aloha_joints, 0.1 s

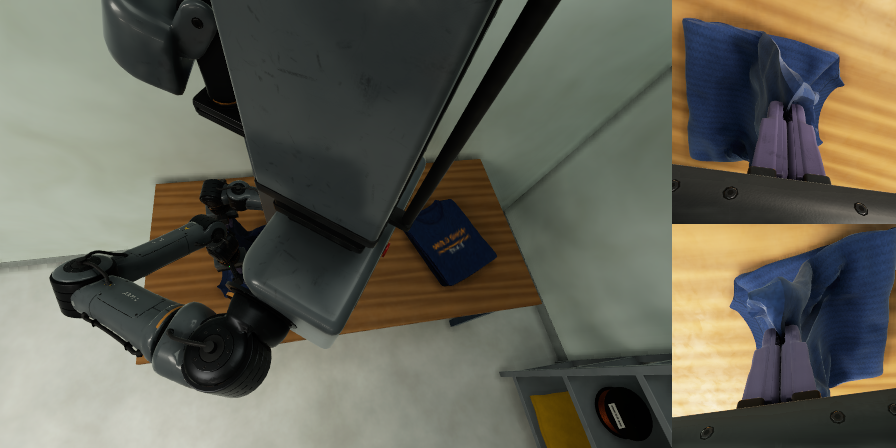R joints 5 -2 -21 90 -6 -95 -106, 435 -85 212, 0 0 -100, -73 -68 0, 5. L joints 76 9 -124 102 -56 -21 134, 304 41 213, 0 0 -100, 73 68 0, 5. Torso joints 710. Base. Camera -79 218 1271, 15 -42 -89, -88 -47 8
[1.321, 0.165, -2.172, 1.785, -0.980, -0.369, 2.333, 0.05, 0.088, -0.041, -0.361, 1.566, -0.108, -1.659, -1.846, 0.06, 0.710, 0.000, 0.000, 0.000]

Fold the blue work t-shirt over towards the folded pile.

[1.331, 0.172, -2.172, 1.760, -0.970, -0.344, 2.276, 0.07, 0.118, -0.050, -0.354, 1.531, -0.099, -1.655, -1.834, 0.00, 0.710, -0.011, -0.008, 0.018]
